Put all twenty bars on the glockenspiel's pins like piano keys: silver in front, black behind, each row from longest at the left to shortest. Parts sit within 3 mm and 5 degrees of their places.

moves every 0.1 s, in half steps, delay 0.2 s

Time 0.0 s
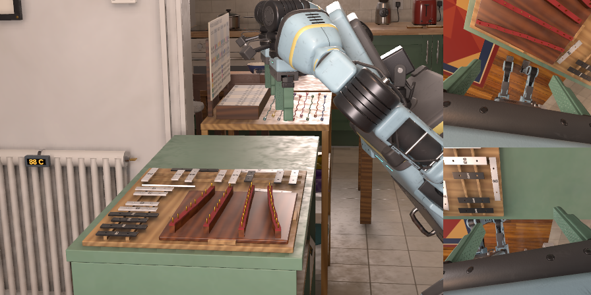C516 R535602764499600500494500600110e599571801 L533596648500600499494501600110e566577589

hold
R500494500 L500494500
R502480501e506480496 L503480499e506482501
R504466500e509460495 L504464500e508464502
R503454499e510450494 L504452502499500502500e509454504
R500448500e507448490 L500448500e509454509
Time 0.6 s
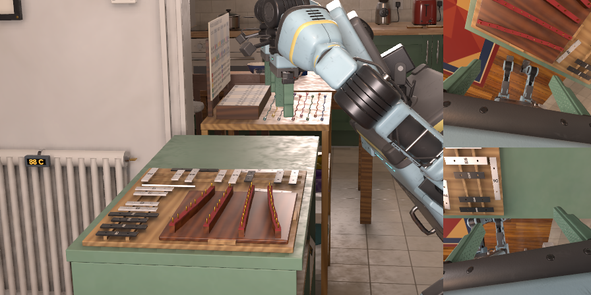C516 R535599764499600500493500600110e599569801 L533592648500600499494501600110e567575589

R500452500500500500500e506454492 L498454499500500500500e508458506
R500460500e504460495 L498462499e507462503
R498464499e504462497 L499464502e505462503
R498460499e503458495 L499460502e507460503
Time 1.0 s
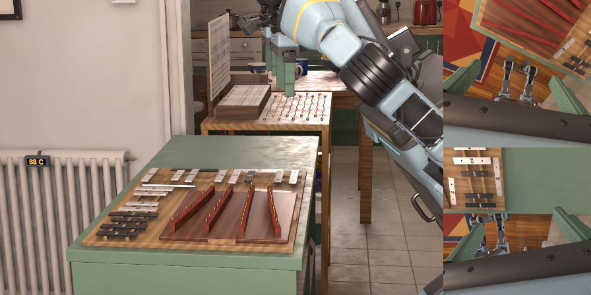C516 R536589764499600500493500600110e601558799 L534582648499600499494501600110e569565591

R497460501e503458495 L498462499e507460503
R497470501e501462498 L498470499e504464500
R498484499e501472503 L497482501e502474496
L497496501e499490497
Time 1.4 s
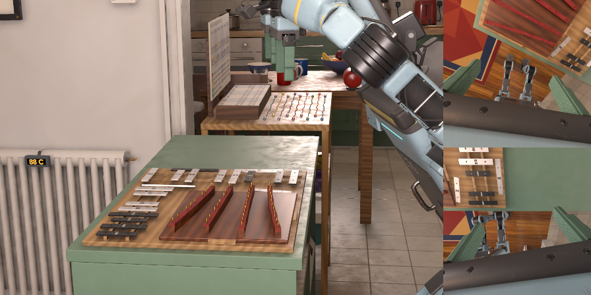C516 R535579764499600500494500600110e601549798 L533573648499600499494501600110e570556592

L498502499
L499500497501500498500
hold
R500498500 L502498501
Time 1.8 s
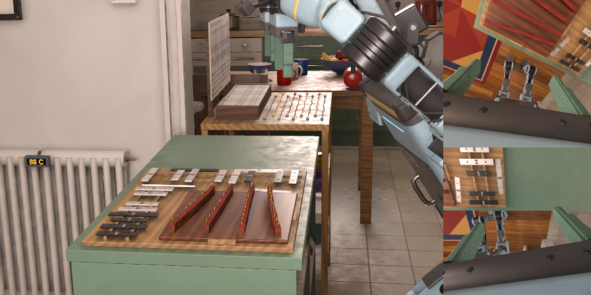C516 R535579764500600500494500600110e601546798 L533572648500600499494501600110e570553591

B500501500
B502504501
B504508501
B507512502
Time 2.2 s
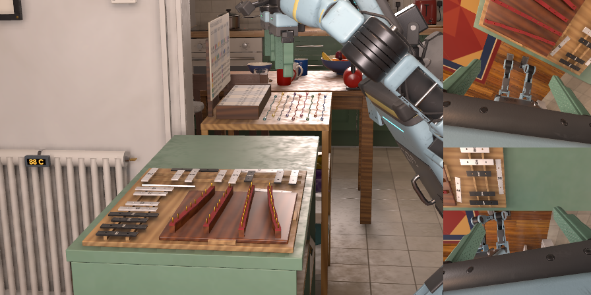C516 R535578764499600500493500600110e601546798 L533572648500600499494501600110e570553591

B509516503
B511520504
B513524504
B515527504
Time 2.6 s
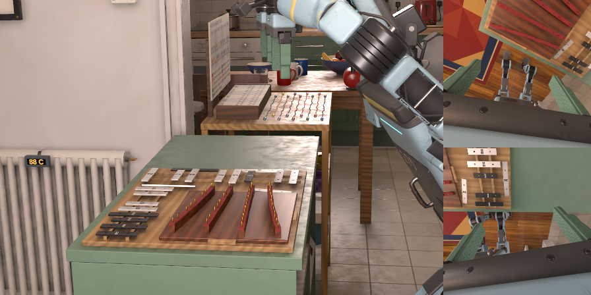C516 R532578758499600500493500600110e598546793 L531572642500600499494501600110e568553586

B516530505
B518533506
B519534506
B519535506
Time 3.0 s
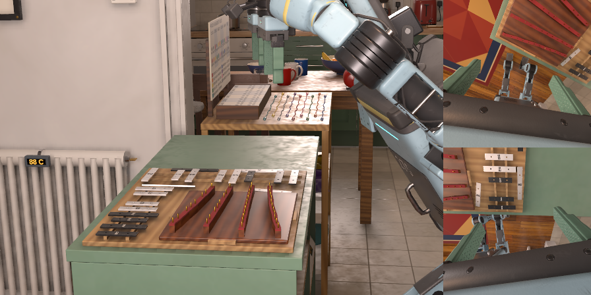C516 R525578745499600500491500600110e591546780 L526572628500600499492501600110e564553572

B519536506
B520537506
B520537506
B520537506
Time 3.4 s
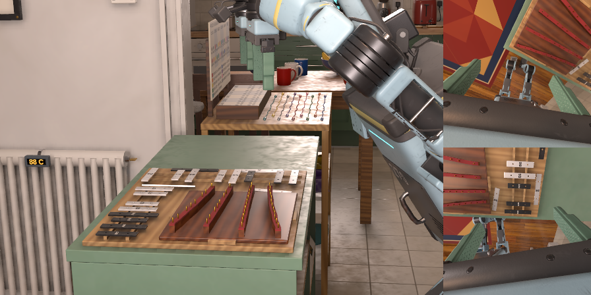C516 R516578724499600500489500599110e581546762 L518572607500600499490501600110e559553555

B519536506
B518534506
B517531506
B516529505
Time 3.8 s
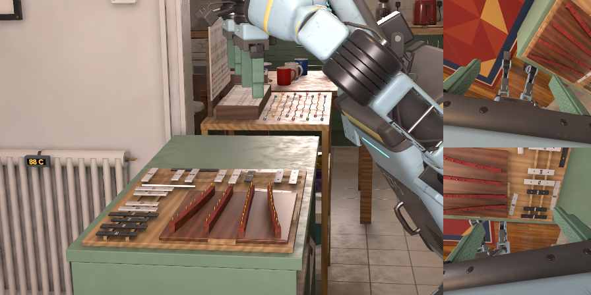C516 R508578707499600500488500599110e572546744 L513572590500600499489501599110e553553536

B514526504
B513523504
B511520504
B508516503
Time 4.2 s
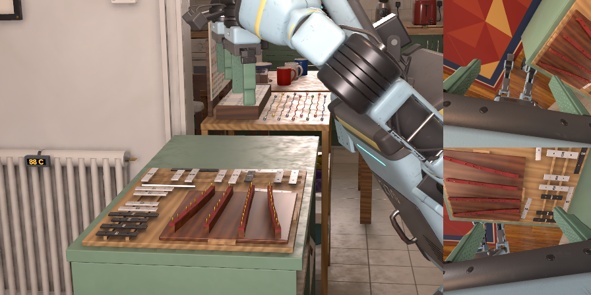C516 R501578691499600500486500599110e565546730 L508572575500600499487501599110e549553521

B506511502
B504507501
hold
hold
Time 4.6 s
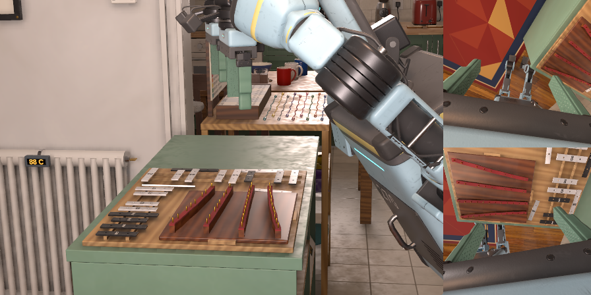C516 R498578682499600500485500599110e561546721 L505572566500600500486500599110e547553513

hold
hold
R500500504
R498498513499504502500
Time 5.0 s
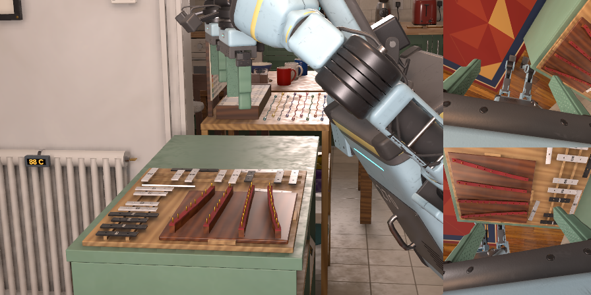C516 R498578682499600500485500599110e561546721 L505572565500600499486501599110e547553512

R500496524498506504500
R500494533496508505500e517506515
R500494542496510505500e523506517
R502496552495512506500e525512521
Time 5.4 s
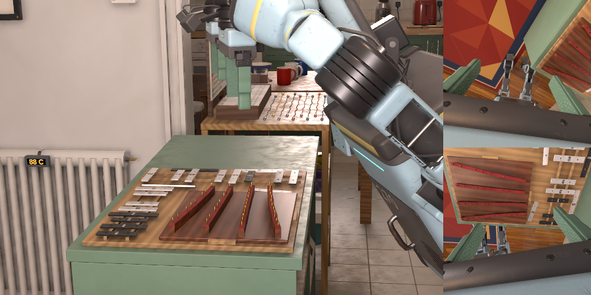C516 R498578685497600499488501599110e562547722 L505572565500600499486501599110e547553512

R503498559493516506500e529518527
R503498568492518507500e530522530
R506502576492518507500e533526533
R509508579490518506500e532532535
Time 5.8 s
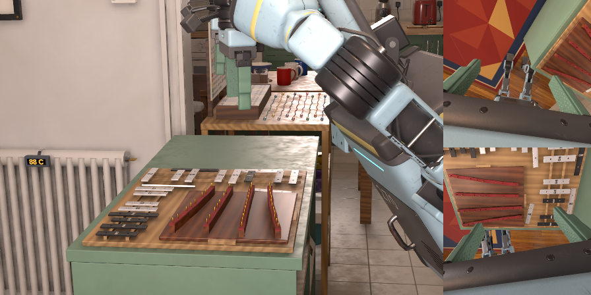C516 R498577695493600495497505600110e567550727 L505572565500600499486501599110e547553512

R510514582488518506500e534538536
R510522582487518505500e532544535
R511530585487518505500e529550536
R510538582485518504500e528554535
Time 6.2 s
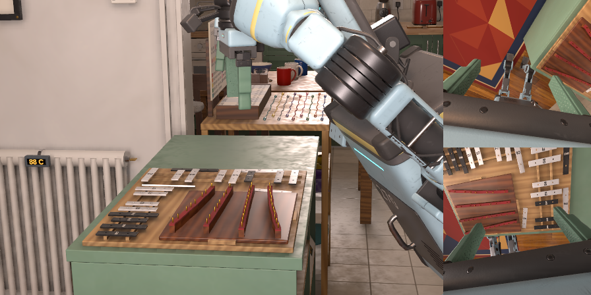C516 R500579715486598487512515598110e575557735 L505572565500600499486501599110e547553512

R508548577483516503500e519558534
R505558569484514501500e514564531
R500564560484512501500e509566528
R494570550485510499500e500566524
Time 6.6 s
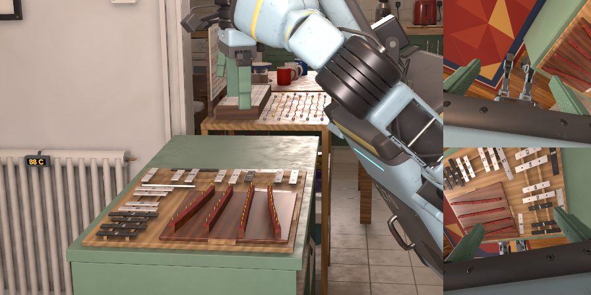C516 R502587731481596478523526594110e580569743 L505572565500600499486501599110e547553512

R488574539486506498500e491566520
R482578525486504498500e486566515
R474576512487502498500e477564511
R469574501488498497500e471560506
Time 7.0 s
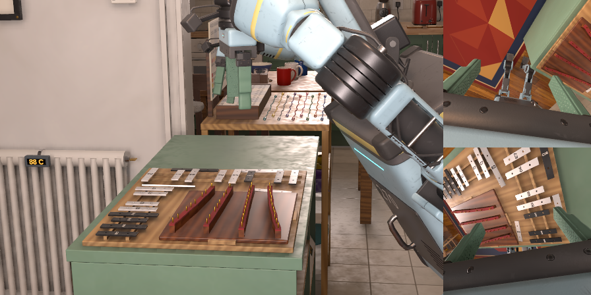C516 R500604743479592466530539587110e580584749 L505572565500600499486501599110e547553512

R464570492491496496500e459552503
R459566483494494495500e453548500
R456558472495492496500
R452550466499490497500
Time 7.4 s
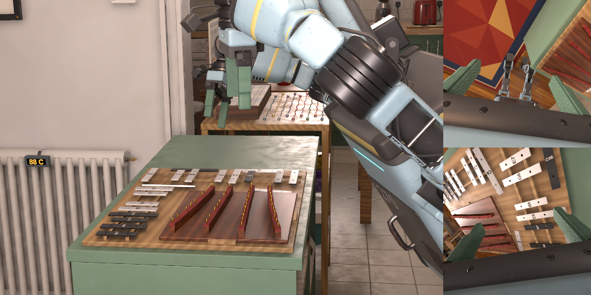C516 R493620743482589458530545584110e574597750 L505572565500600499486501599110e547553512

R452542462501488498500e447526486 Le500500500
R453532460503488499500e449512487
R451524454505486498500e447508481
R453520455507488499500e450506480
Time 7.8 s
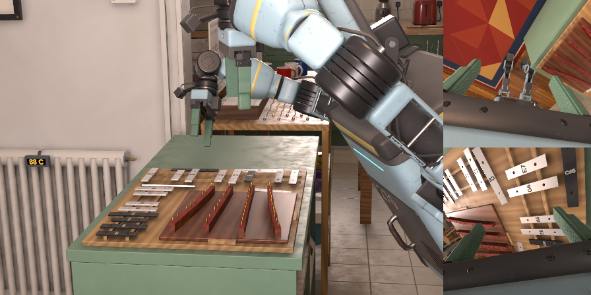C516 R483630736487589456524546585110e563606748 L505572565500600499486501599110e547553512

R459512461509488500500e454502480
R462506464509488500500e458492480
R464500468509490500500e463488480
R469496472510492502500e468492483
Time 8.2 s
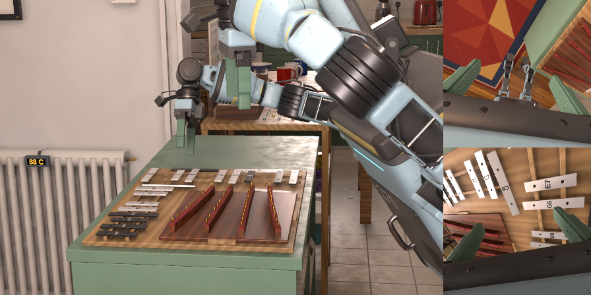C516 R472634726493591460516541590110e551607744 L505572565500600499486501599110e547553512

R473496474510492502500e470490484
R475494477508494502500e472486484
R480492482508494502500e476486486
R485494486506496501500e485492489
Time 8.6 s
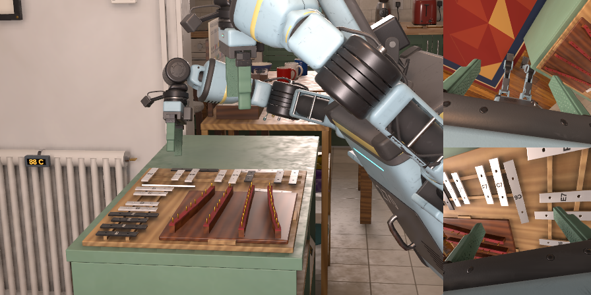C516 R466634720494594466509534593110e543604739 L505572565500600499486501599110e547553512

R488494488506496501500e491492491
R492496494
R495498496
hold
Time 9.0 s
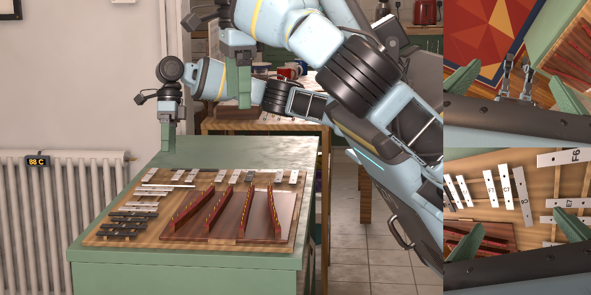C516 R462632717495595471506530595110e539602737 L505572565500600499486501599110e547553512

hold
hold
R500500500500500500460 L499500497
R500500500500500500460 L498500495
R500500500500500500460 L498500486
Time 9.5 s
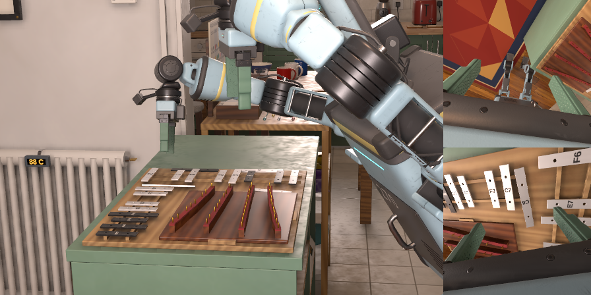C516 R462632717495595471506530595110e538602736 L505572565500600499486501599110e547553512

R500500500500500500460 L498500477e510500487
R500502500500500500460 L495500469e514498485
R500510500500500500471 L494498466e513498482
R500540500 L496498471e510498485
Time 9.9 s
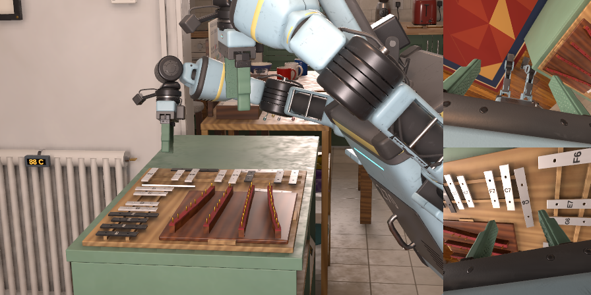C516 R462632717495595471506530595066e538602736 L505572563500600499486501599110e548553510

R500570500 L497502479e508500488
R502568501 L496502489
R500548500
R500522500 L501498498
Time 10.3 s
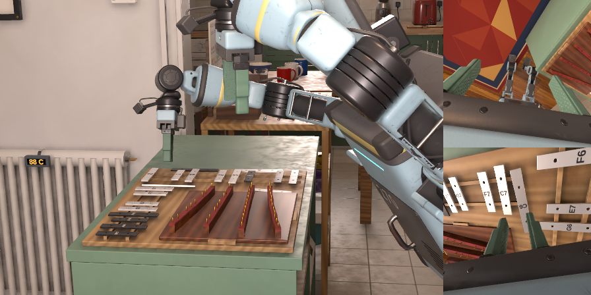C516 R462638717495596471506529595029e540604737 L504572556500600500486501599110e551553507

R500506500 L501500498
hold
hold
R481500502500500500495
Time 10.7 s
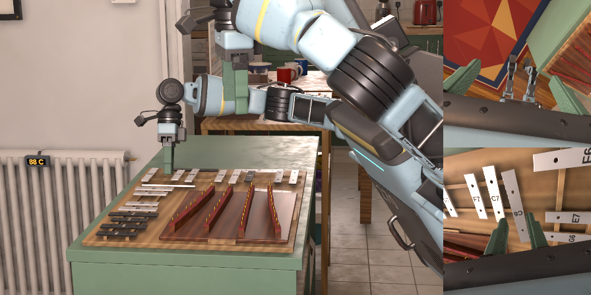C516 R462647717495595471506530595029e541606738 L504572555500600499486501599110e551553507

R467502504
R475510501
R490518498
R498522495
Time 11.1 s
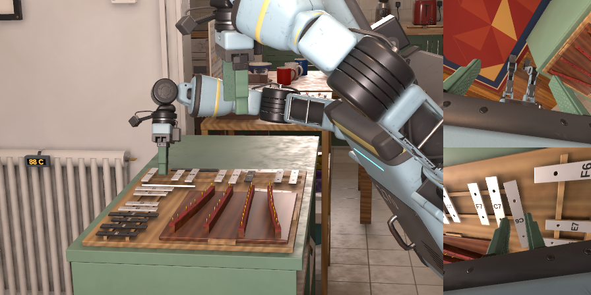C516 R458647717495595471506530595024e537607735 L503572555500600499486501599110e551553507

R499522493
R499522493
R499522493e504500502
hold
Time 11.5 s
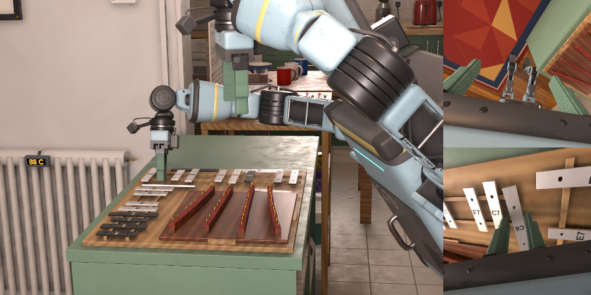C516 R457652716495595471506530595024e536608735 L504572555500600499486501599110e551553507

R500502500
hold
hold
R501500498500500500475
hold
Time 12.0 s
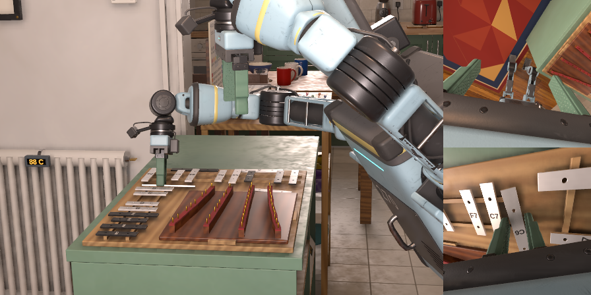C516 R457654715495595471506530595024e536608735 L504572555500600499486501599110e551553507

R500500500
hold
R500496500
R500476500
R501456498500498500500
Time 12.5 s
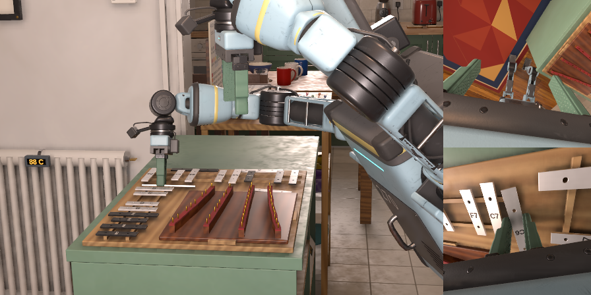C516 R457654715495595471506530595019e536608735 L504572555500600499486501599110e551553507

R507450490500490500500
R516452476499480502500
R532460451496460503500
R550468427495440502500
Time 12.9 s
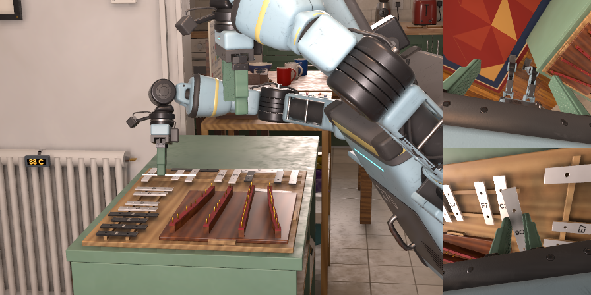C516 R458645714496595471501530596019e536606735 L504572555500600499486501599110e551553507

R562478412492424503500
R567488406492418503500e496496498
R569494402493416506500
R568496404492416507500
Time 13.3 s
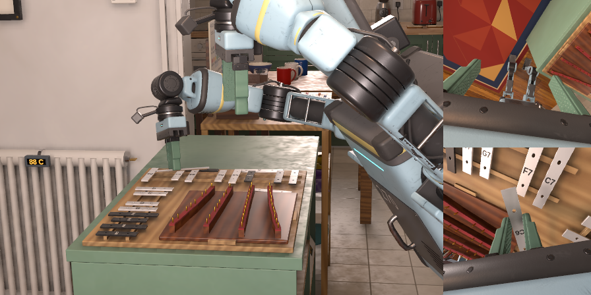C516 R469639697508594468455532584019e537605735 L504572555500600499486501599110e551553507

R565500405494414508500
R566500403493414510500
R565500405493416510500e472500476
R564500407494416513500
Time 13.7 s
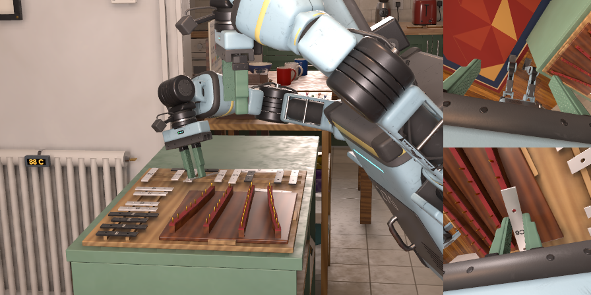C516 R484639676521594474412530538019e534606733 L504572555500600499486501599110e551553507

R562502408496418514500
R562502408497418516500
R560500407497418516500e449498440
R558500406496418518500e448494433
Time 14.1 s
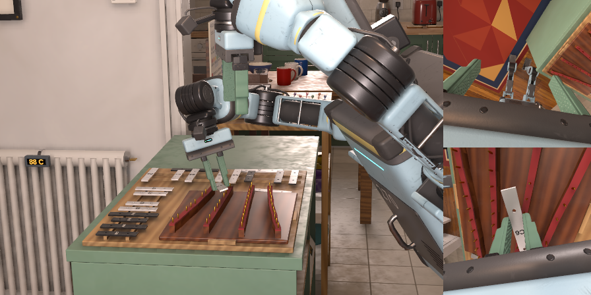C516 R498639655524596486405520476019e527606726 L504572555500600499486501599110e551553507

R558500406496420518500e448494424
R558500406497420521500e451476417
R555500409497422521500e456466411
R551502416498428519500e462476411
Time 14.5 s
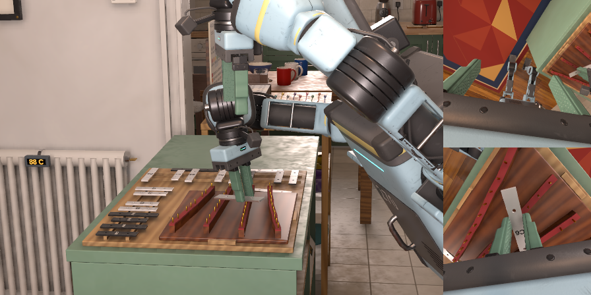C516 R511640634515599497436508423019e515606712 L504572555500600499486501599110e551553507

R537508436499446517500
R524514458498466513500
R512512479497484505500
R503508493
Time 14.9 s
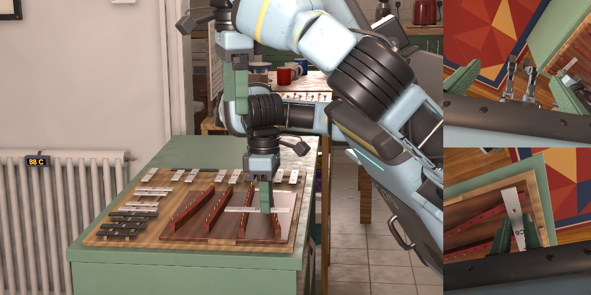C516 R521641618501600501478501402019e507601693 L504572555500600499486501599110e551553507

hold
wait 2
R499502502
R497506501
R497510501
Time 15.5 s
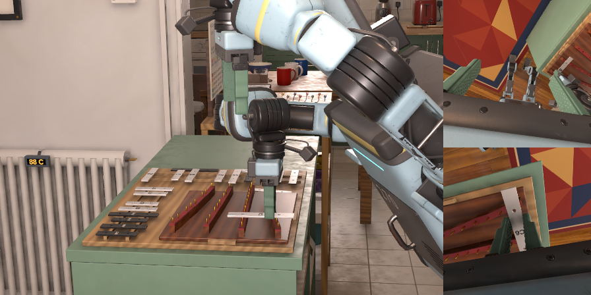C516 R522642616500600500482500402019e506602690 L504572555500600499486501599110e551553507

R498510499
R500510500
R500508500
R500508500
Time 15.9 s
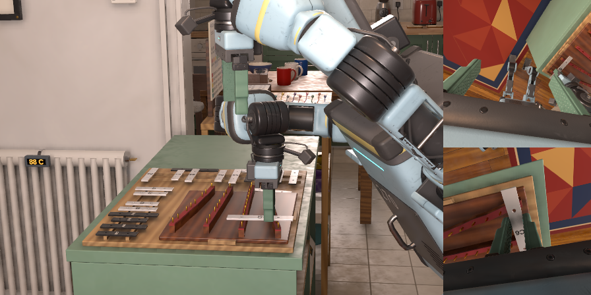C516 R522644616500600500482500402019e506603690 L504572555500600499486501599110e551553507

R500510500
R500510500
R500508500
R500508500
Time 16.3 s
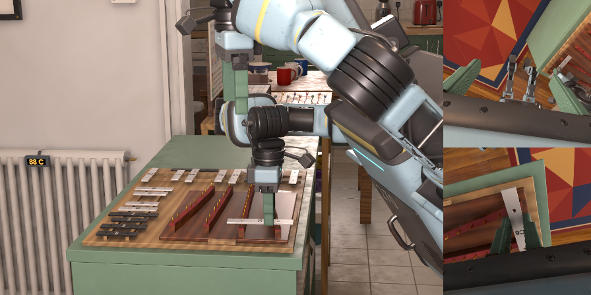C516 R522646616500600500482500402019e506604691 L504572555500600499486501599110e551553507

R500508500
R500508500
hold
hold
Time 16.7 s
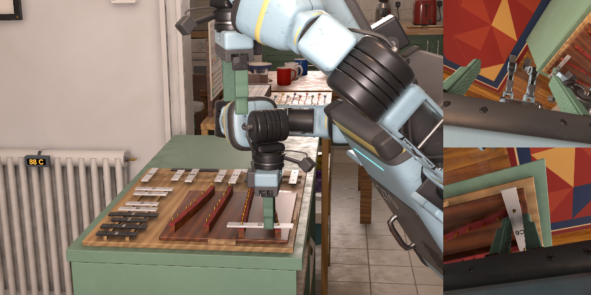C516 R522649616500600500482500402019e506606691 L504572555500600499486501599110e551553507

R502502501501498498514
R502502501501498498511
R500502500
hold
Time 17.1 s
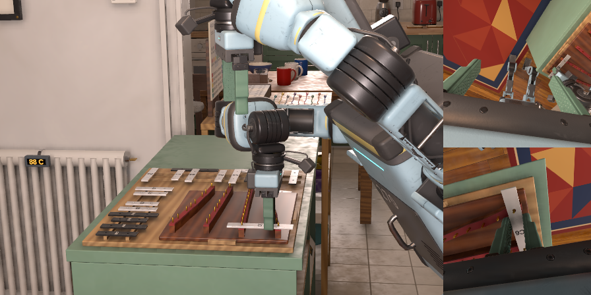C516 R522649616500600500482499402019e506606691 L504572555500600499486501599110e551553507

R500498500
R500484500
R499468502500502500500
R498464513500510500500
